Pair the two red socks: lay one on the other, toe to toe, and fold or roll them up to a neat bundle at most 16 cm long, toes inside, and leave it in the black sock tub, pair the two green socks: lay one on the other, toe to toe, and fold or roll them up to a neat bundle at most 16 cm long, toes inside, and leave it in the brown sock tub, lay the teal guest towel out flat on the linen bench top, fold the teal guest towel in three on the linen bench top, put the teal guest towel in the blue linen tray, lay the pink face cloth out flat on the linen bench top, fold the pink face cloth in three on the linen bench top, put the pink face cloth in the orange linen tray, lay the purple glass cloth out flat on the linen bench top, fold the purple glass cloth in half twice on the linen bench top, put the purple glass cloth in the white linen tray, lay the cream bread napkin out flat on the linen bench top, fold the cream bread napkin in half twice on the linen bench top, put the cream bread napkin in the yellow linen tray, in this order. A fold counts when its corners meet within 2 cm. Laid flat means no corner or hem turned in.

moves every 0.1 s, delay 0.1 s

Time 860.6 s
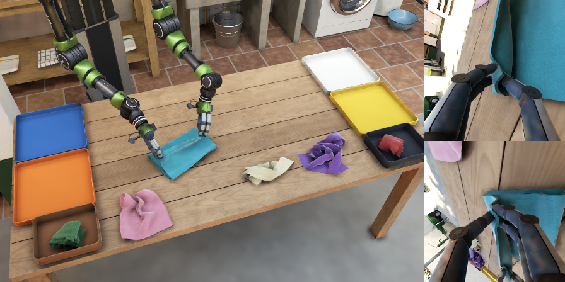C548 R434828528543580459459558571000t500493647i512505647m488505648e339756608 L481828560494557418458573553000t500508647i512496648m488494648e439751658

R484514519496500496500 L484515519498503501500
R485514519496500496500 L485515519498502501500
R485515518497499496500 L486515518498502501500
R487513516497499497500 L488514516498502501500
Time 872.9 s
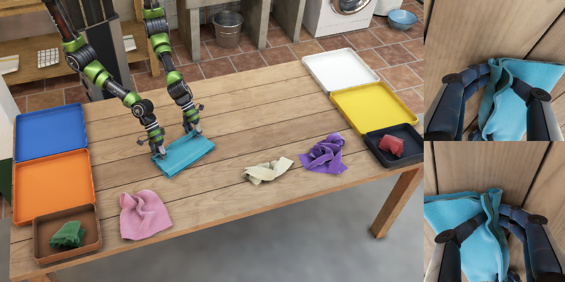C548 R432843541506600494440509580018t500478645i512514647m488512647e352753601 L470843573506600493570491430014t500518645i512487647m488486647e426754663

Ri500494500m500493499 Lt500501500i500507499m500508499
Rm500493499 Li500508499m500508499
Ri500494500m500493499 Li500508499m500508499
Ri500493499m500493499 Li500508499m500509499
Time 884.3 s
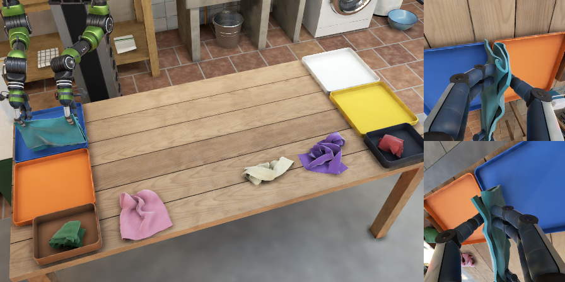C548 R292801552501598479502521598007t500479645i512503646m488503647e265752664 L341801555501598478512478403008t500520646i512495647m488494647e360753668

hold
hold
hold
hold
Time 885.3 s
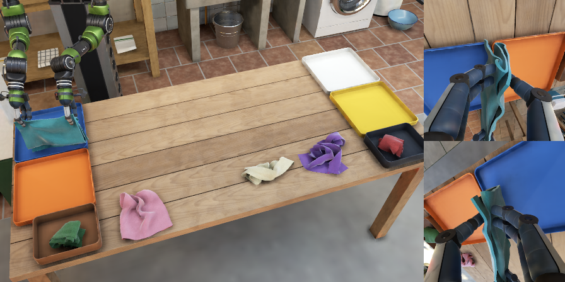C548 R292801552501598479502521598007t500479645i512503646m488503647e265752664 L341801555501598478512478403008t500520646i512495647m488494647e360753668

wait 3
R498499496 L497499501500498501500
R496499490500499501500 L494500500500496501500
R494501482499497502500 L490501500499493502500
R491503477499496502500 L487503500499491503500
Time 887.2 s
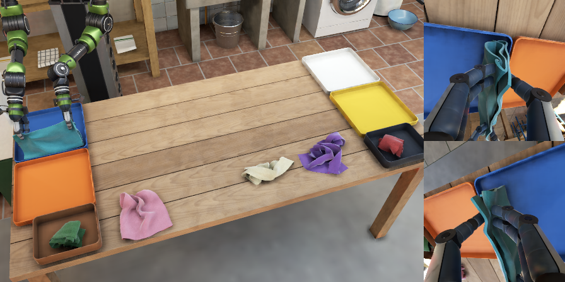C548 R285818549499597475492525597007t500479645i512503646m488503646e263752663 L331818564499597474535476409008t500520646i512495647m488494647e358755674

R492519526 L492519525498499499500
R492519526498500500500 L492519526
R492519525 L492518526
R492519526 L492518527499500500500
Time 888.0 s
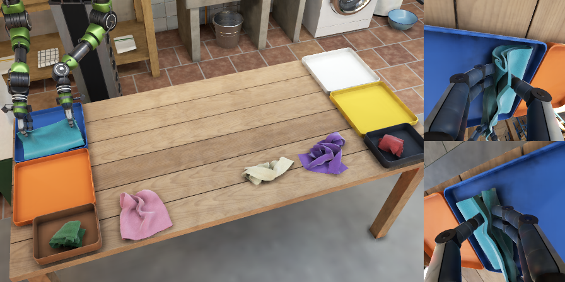C548 R279831565500596472492528596007t500479645i512503646m488502646e259756678 L326831580500596472535473410008t500520646i512495647m488494647e361756683

R492516527 L492516527
R492515527 L491515527
R492514526 L492514526
R493512524 L493513525
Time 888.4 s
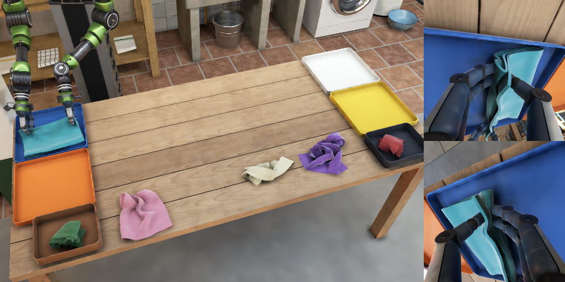C548 R277836573500596471491529595007t500479645i512503646m488502646e258757685 L323836588500596471535473410008t500520646i512495647m488494647e362757687

R494510521 L495510521499500500500
R495507516 L495507516
R497504511 L497504510
hold
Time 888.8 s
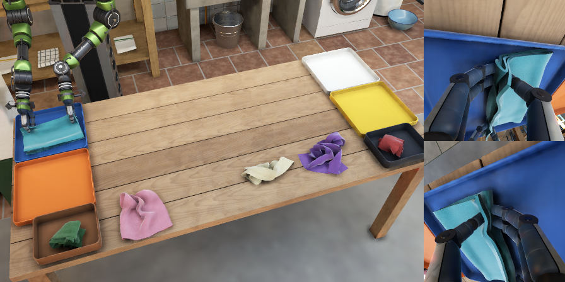C548 R275840580500596471491529595007t500479645i512503646m488502646e256757691 L321840595501595470535472411008t500520646i512495647m488494647e364757690

hold
hold
hold
R499499505t500505499i500499499m500498499 L500499505501500500500t500493498i500504498m500504498
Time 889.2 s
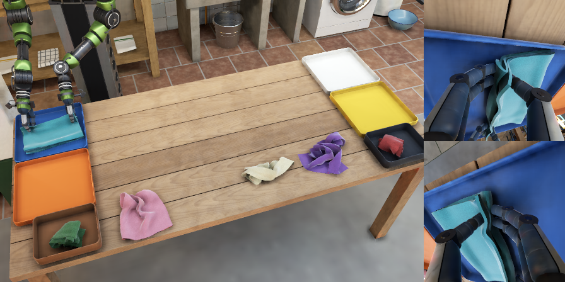C548 R274840581500596471491529595007t500479645i512503646m488502646e256757692 L321840596501595470535472411008t500520646i512495647m488494647e364757690

R498498509501500500500t500496500i500513501m500513501 L498498509501500501500t500503499i500489500m500490500
R497498512t500487500i500529501m500529501 L497497512502500501500t500514500i500475500m500475500
R496497513502501500500t500483500m500532500 L496497513502500501500t500518500i500470500m500475500
R496497513i500524499m500524499 L496497513t500516500i500476499m500476499
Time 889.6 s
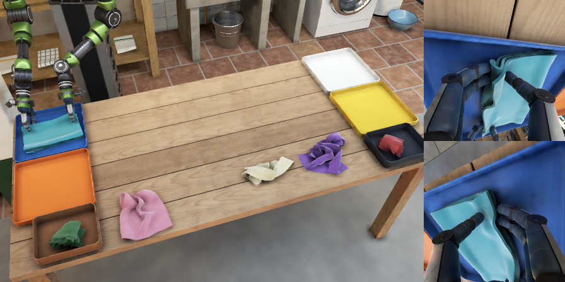C548 R273840584500596472491528596031t500472645i512519647m488519648e256757694 L320840599500596472535473410029t500527645i512481647m488480647e365757691

R496498513502500501500i500513499 L496498513502500501500t500508500i500487499m500487499
hold
R499498505m500502500 L499499506
R500499503
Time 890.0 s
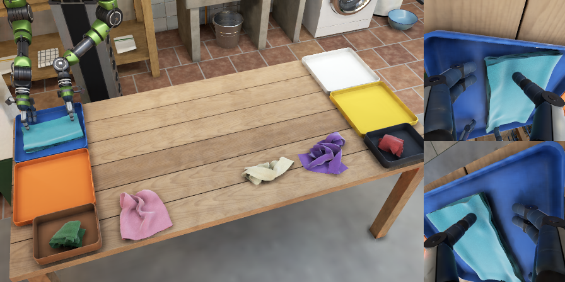C548 R272839587500597474491526596058t500462645i512536646m488537646e255757697 L319839602499596473535475410058t500538645i512463647m488463646e366757692

hold
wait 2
R500493502 L500493502
R499485504 L499485504
R498475505 L499475505
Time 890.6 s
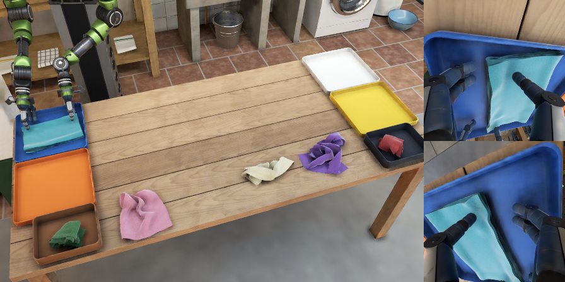C548 R272839588500597474491526596058t500462645i512537646m488537646e255757697 L319839603499596474535476410058t500538645i512463647m488463646e366757693

R498468505 L499468505
R500463501501500500500 L500464503501500500500
R502462498502501500500 L501463499
R503462492 L503463492502500500500
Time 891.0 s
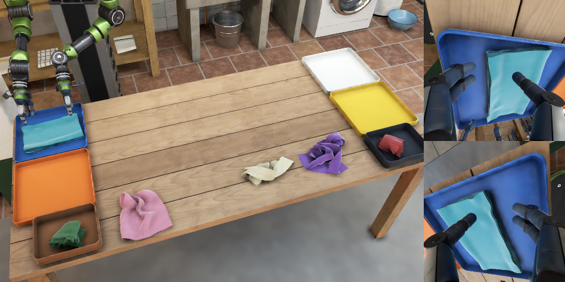C548 R272830589500597474491526596058t500462645i512537646m488537646e254756701 L318830604499596474535476410058t500538645i512463647m488463646e369757696

R504465488502500501500 L504465487502500500500
R504471487502500501500 L504471487502500501500
R504479490 L504479489
R502487494 L503487494
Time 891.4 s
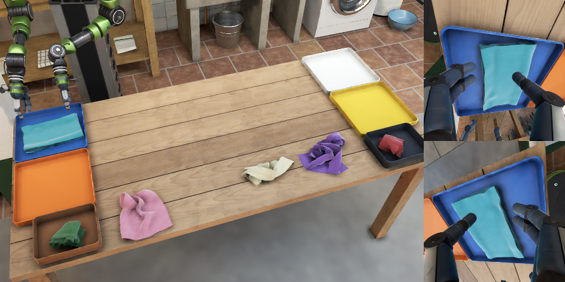C548 R273819585499597476492524597058t500462645i512537646m488537646e254757700 L319819601499597476535478409058t500538645i512463647m488463646e369757696

L502493497
hold
hold
hold
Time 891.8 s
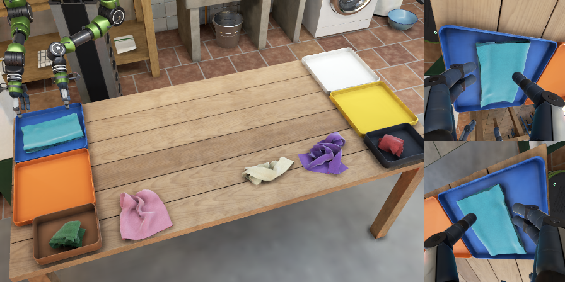C548 R273816584499597477492523597058t500462645i512537646m488537646e255757698 L320816599498597476536479409058t500538645i512463647m488463646e368757695

hold
B502502502
B509507507
B519514515
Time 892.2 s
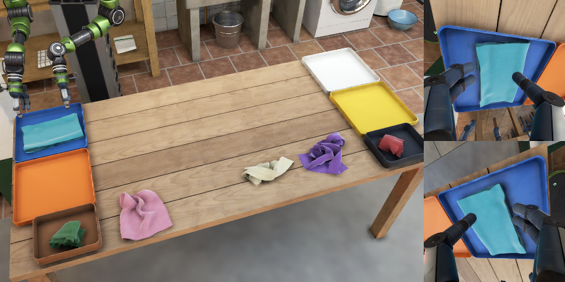C548 R274816583499597477491523597058t500462645i512537646m488537646e255757697 L321816598498597476536478409058t500538645i512463647m488463646e369757695

B529522523
B536529530
B542534535
B547537538
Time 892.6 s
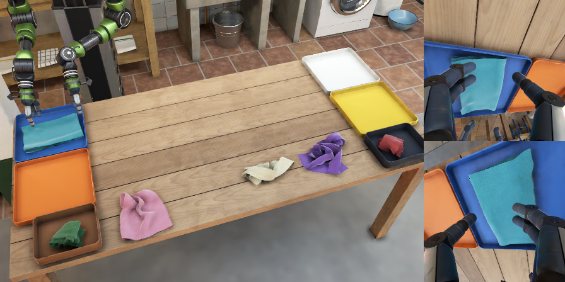C548 R295816568501597477484523596058t500462645i512537646m488537646e265757682 L340816586500597476543478412058t500538645i512463647m488463646e379757688

B550539540
B549539540
B547538539
B543535536
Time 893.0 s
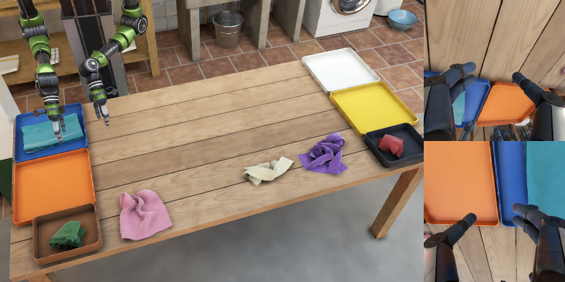C548 R331816545503597477472523593058t500462645i512537646m488537646e287757656 L374816569503597477553479418058t500538645i512463647m488463646e399757675

B538530532
B531524526
B523518519
B513510511
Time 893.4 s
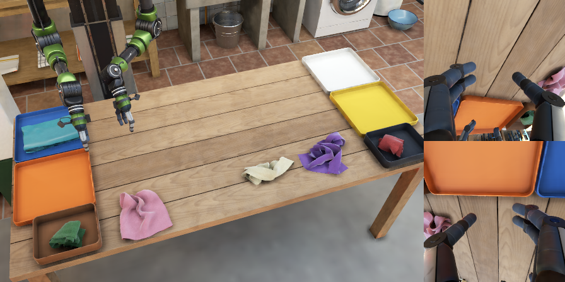C548 R359816532505597478464522591058t500462645i512537646m488537646e306757638 L400816560505597477561479423058t500538645i512463647m488463646e416757668

hold
hold
hold
R500500500
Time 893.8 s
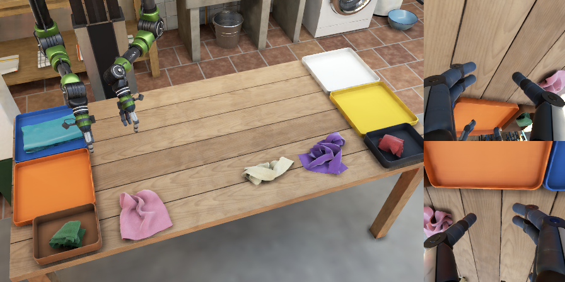C548 R362816531505597478463523590058t500462645i512537646m488537646e310757635 L402816560505597477561478424058t500538645i512463647m488463646e420757666

hold
hold
hold
hold
